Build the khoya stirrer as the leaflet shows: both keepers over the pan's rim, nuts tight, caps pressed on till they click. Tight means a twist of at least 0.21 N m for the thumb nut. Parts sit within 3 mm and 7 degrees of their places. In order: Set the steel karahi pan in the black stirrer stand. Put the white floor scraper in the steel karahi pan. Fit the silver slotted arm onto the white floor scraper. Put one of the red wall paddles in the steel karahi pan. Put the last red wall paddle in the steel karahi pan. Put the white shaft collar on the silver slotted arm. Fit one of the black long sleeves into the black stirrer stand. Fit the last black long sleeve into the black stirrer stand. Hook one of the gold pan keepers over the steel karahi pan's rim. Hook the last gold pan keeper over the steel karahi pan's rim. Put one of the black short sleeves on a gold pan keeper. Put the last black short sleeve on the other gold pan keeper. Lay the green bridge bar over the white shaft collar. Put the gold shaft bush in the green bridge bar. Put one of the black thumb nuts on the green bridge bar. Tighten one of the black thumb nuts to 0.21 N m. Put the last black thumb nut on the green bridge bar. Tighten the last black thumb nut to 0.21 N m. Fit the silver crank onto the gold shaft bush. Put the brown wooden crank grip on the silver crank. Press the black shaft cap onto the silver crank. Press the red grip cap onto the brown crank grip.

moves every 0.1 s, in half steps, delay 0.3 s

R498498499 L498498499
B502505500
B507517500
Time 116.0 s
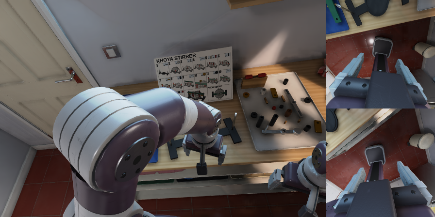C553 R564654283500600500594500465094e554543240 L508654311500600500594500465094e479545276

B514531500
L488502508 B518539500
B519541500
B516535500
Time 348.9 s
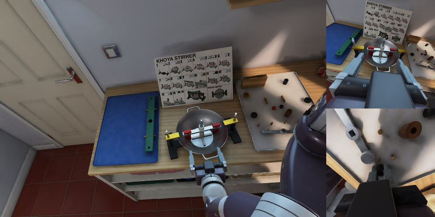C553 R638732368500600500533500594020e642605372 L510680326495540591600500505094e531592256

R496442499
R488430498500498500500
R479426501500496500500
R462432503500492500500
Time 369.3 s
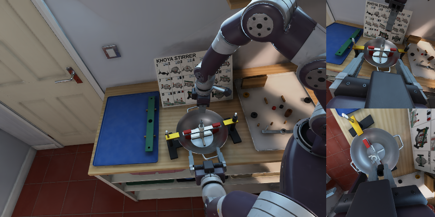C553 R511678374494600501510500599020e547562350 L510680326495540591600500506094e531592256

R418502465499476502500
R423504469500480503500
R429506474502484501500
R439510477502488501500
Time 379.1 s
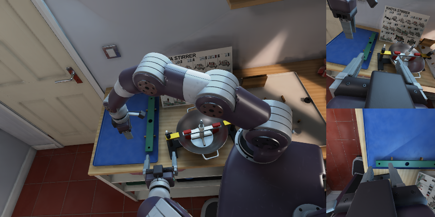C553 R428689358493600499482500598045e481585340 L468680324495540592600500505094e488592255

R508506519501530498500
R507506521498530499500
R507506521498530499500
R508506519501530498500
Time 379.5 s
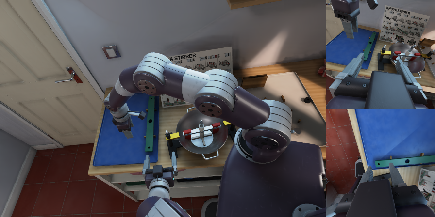C553 R429690361494600500495500600049e481586342 L467680325495540592600500506094e488592255

R508506519501532498500
R508506519500532500500
R508506522500530500505
R508506519501530498500
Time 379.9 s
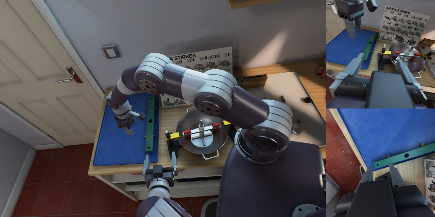C553 R430692366495600500518500598049e481588344 L467680325495540592600500506094e488592255

R508506519501530498500
R508506519500530500500
R508506519500532500500
R511510519500532500500
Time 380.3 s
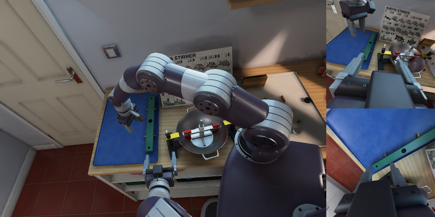C553 R431693370496600501540500591054e481591347 L467680325495540592600500506094e488592255

R512512520498530499500
R513516523498530499503
R513520523500530500500
R513522523500530500497
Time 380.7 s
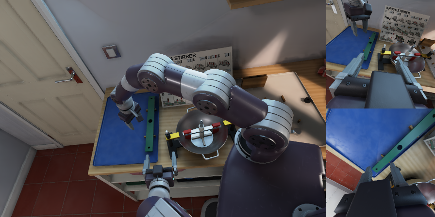C553 R433696375497600502561500580054e482593349 L467680325495540592600500506094e488592255

R514522521500530500500
R514522521500530500500
R513522523500532500500
R513522523500532500500
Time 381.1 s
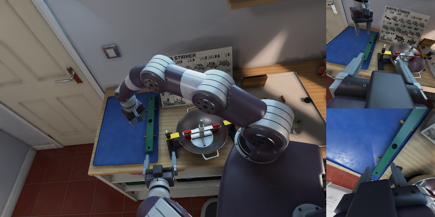C553 R435700380498600501577501564053e482597353 L467680325495540592600500506094e488592255

R513522523500530500500
R513522523500530500500
R513522523500530500500
R511522522498530499500
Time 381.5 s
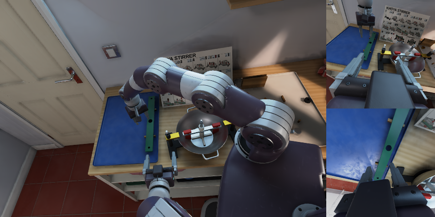C553 R438706386499600501590500544052e483603356 L467680325495540592600500506094e488592255

R511524522498530499500
R511528522500528500500
R509530520502524501500
R509530517502518501500
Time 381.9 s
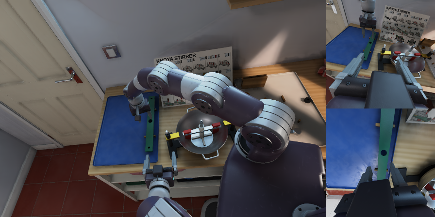C553 R440711391500600500597500522052e484609360 L467680325495540592600500506094e488592255

R508530512502512501500
R505528507500508500500
R503524502500504500500
R503520500
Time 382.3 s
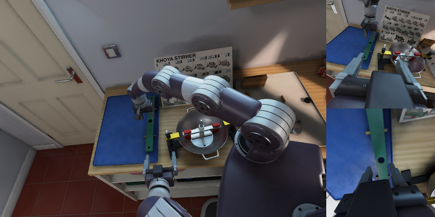C553 R442718396500600500600500505052e485618363 L467680325495540592600500506094e488592255

R504514498
R504510498502500501500
R501504498
hold
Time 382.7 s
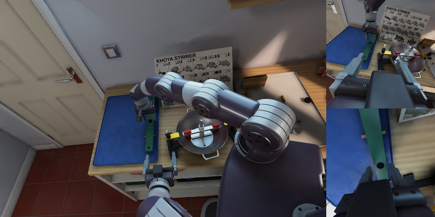C553 R442724397501600500600499501052e486625363 L467680325495540592600500506094e488592255

hold
hold
R501500496
R501502496500500500503
R501506496
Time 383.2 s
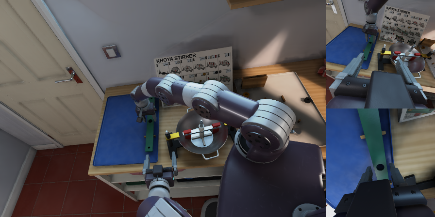C553 R442725397500600500600500501052e486626363 L467680325495540592600500505094e488592255

R500510497500500500495
R500512497
R501514498
R502512497
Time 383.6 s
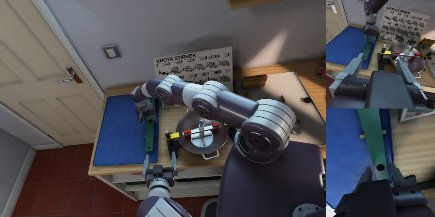C553 R442727397500600500600500501055e486628363 L467680325495540592600500506094e488592255

R501510496
R500506497
hold
R501500498
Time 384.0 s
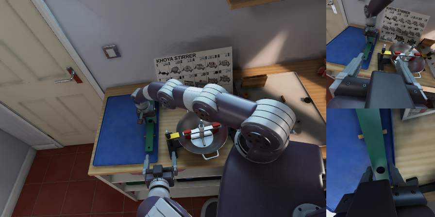C553 R442730397500600500600500501050e487633362 L467680325495540592600500506094e488592255

hold
hold
hold
R502496497500500500460
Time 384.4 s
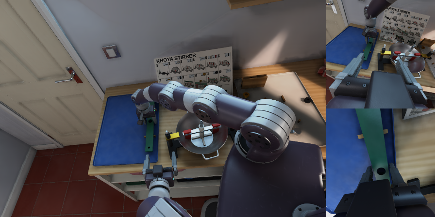C553 R442731397500600500600500501050e487635362 L467680325495540592600500506094e488592255

R502496497500500500460
R502496497500500500490
R502496497502500501490
R502496497502500501490
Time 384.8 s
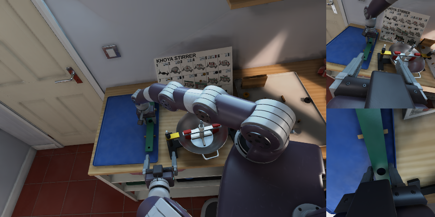C553 R442731397500600500600500501040e487635362 L467680325495540592600500505094e488592255

R502496497500500500500
hold
hold
hold
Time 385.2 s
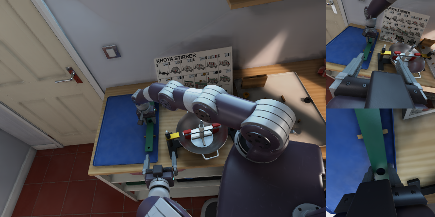C553 R442731397500600500600500500040e487634362 L467680325495540592600500505094e488592255

hold
R501494498
R501488498
R502480497
R502470497
R502460497
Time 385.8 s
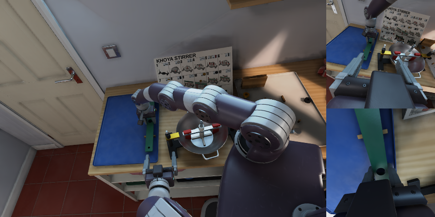C553 R442731397500600500600500500040e487635362 L467680325495540592600500505094e488592255

R504448495
R505436494
R506428492
R508416493
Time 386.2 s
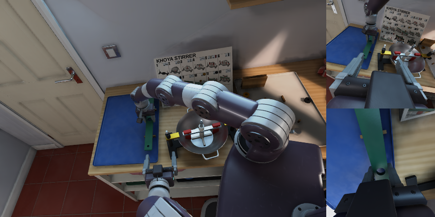C553 R442726397500600500600500500040e486628363 L467680325495540592600500505094e488592255

R508408493500498500500
R508408493500496500500
R510412490498496499500
R516426487498492499500
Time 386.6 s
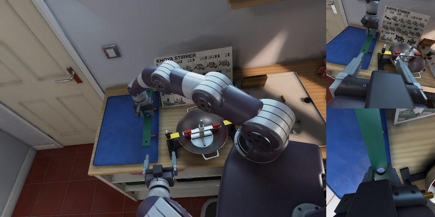C553 R443710396500600500600500501040e486611363 L467680325495540592600500505094e488592255

R520442485500486500500
R525462484501480498500
R531472484500476497500
R532480482498474499500
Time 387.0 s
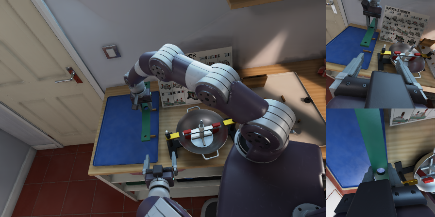C553 R445694395499600500600501506040e489595361 L467680325495540592600500505094e488592255

R532482482500474500500
R532482482500474500500
R534482483498474499500
R534482483498474499500
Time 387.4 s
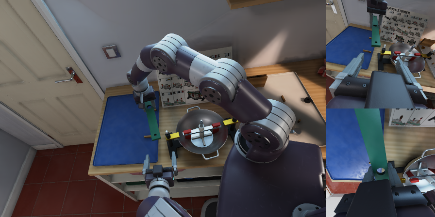C553 R451690392500600500597500525040e492586359 L467680325495540592600500505094e488592255

R532484485500474500500
R531482484500474500500
R532484482500474500500
R531484484501474498500
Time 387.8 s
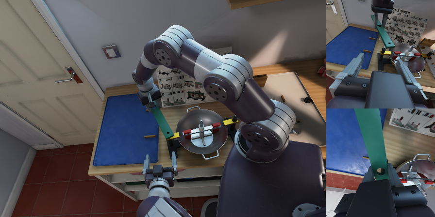C553 R458687389500600500590500544040e495580358 L467680325495540592600500505094e488592255

R532484482500474497500
R532484482498474499500
R534486483500474500500
R537488483500474500500
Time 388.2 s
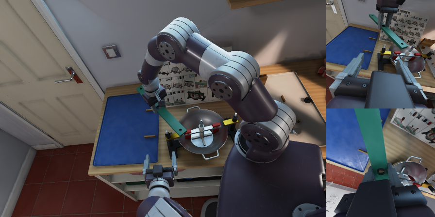C553 R464685386500600501579500562040e498574357 L467680325495540592600500505094e488592255

R535490485500476500500
R523492487500486500500
hold
hold
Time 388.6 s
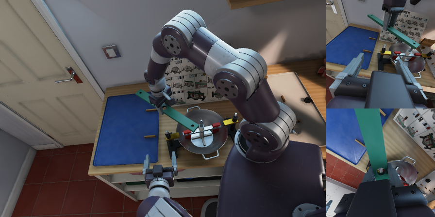C553 R471683383499600500565500576040e502570355 L467680325495540592600500505094e488592255

hold
R501496498
R505496497500498500500
R520494491500488500500
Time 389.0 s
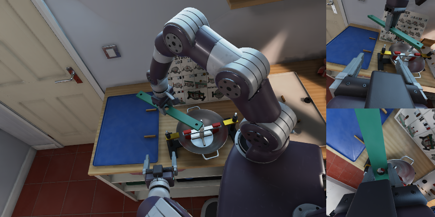C553 R473683382500600500562500579040e504568355 L467680325495540592600500505094e488592255

R535494485500478500500
R542494482500474500500
R541496481501474498500
R541494481501476498500
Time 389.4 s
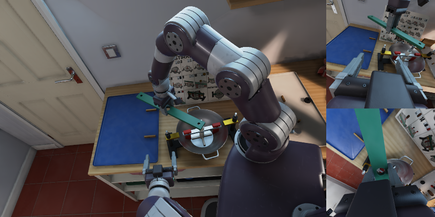C553 R476683381500600500556500583040e504568355 L467680325495540592600500505094e488592255

R541494481498476499500
R541496481498474499500
R539496483500472500500
R542496482500474500500
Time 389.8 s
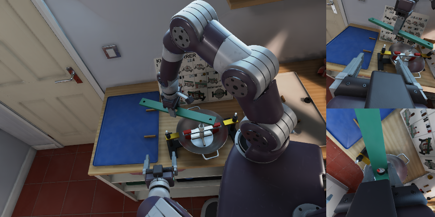C553 R484683378500600500539500592040e508565354 L467680325495540592600500505094e488592255

R542494482500474497500
R542494482500474497500e513488503 Le501500498
R542494482500474500500
R542494482500476500500
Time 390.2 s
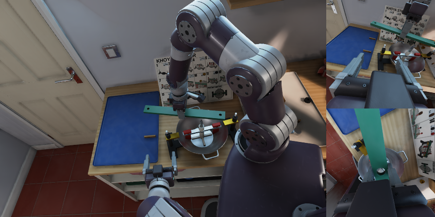C553 R493683374499600500519500598040e512562353 L467680325495540592600500505094e488592255

R543496481501476498500
R541498481501476498500
R538502482500480500500
R532506485500484500500
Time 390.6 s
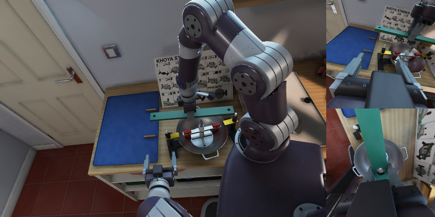C553 R502683371500600500499500600040e516560354 L467680325495540592600500505094e488592255

R528508487500488500500
R520510488498492499500
R513512490
R508514493
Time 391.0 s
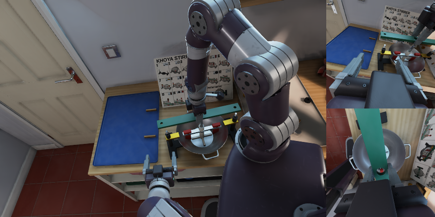C553 R509685368500600500484500599040e519559354 L467680325495540592600500505094e488592255

R504514495502498501500
R502512497
R501512496500500500500
R501510496
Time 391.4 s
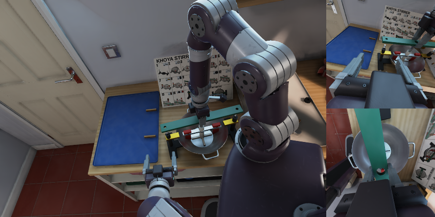C553 R511688367500600499481501598040e519562356 L467680325495540592600500505094e488592255

R501506498
R503502500e502508497
R502500497
hold
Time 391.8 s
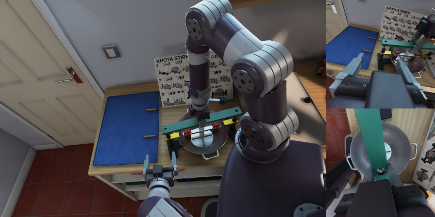C553 R511692367500600500481500598040e517565358 L467680325495540592600500506094e488592255

R502496497
hold
hold
hold
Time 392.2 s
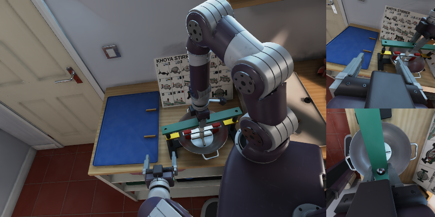C553 R511693367500600500481500598040e518566358 L467680325495540592600500506094e489592255

R502498497
R501500496
R501502496
R501504498
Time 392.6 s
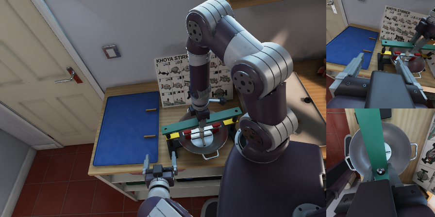C553 R511693367500600500481500598040e518567358 L467680325495540592600500505094e489592255

R501504498
R501502498
R502502497
R502500497
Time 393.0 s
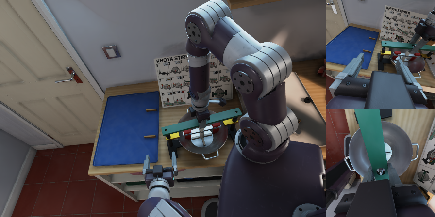C553 R511695367500600500481501598040e517568359 L467680325495540592600500506094e489592255

R501498496
hold
hold
R501496498
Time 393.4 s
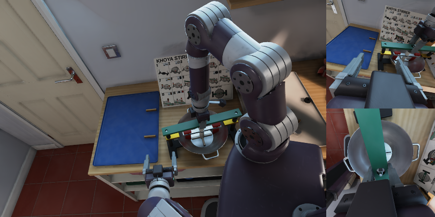C553 R511696367500600500481500598040e517569360 L467680325495540592600500506094e489592255

hold
hold
R502496497
R502500497
R502504497
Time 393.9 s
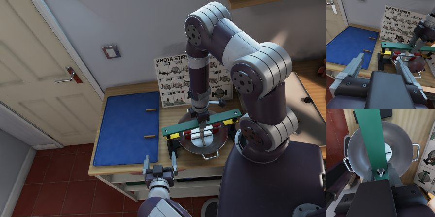C553 R511696367500600500481500598040e517570359 L467680325495540592600500506094e489592255

R502506497
R502508497
R502510497
R502510497
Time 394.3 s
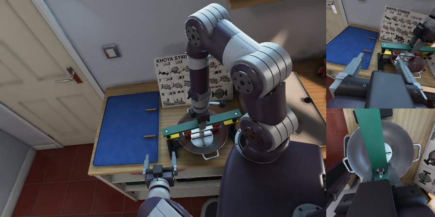C553 R512697367500600500480500598040e517571360 L467680325495540592600500506094e489592255

R501508496
R501506496
Re478502528
R501498498
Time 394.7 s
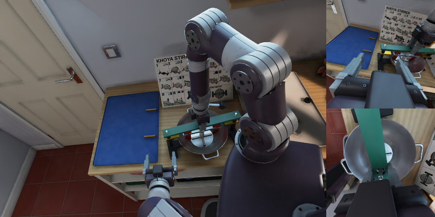C553 R512701367500600500481500598040e516573360 L467680325495540592600500506094e489592255

R501496498
Re479492527
Re478492528
Re478492528
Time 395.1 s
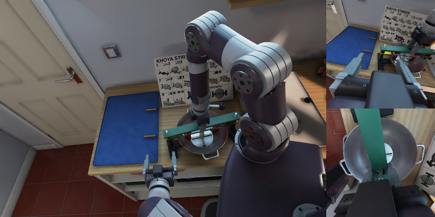C553 R511702367500600500481500598040e516575360 L467680325495540592600500506094e489592255

Re478492528
hold
hold
R501498496500500500514
R501498496500500500512
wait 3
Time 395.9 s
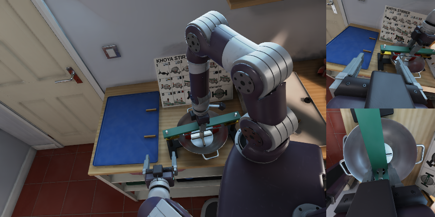C553 R511702367500600500481500598044e516575360 L467680325495540592600500505094e489592255

hold
R501488498
R501478498
R501462498
R502450497502500501503
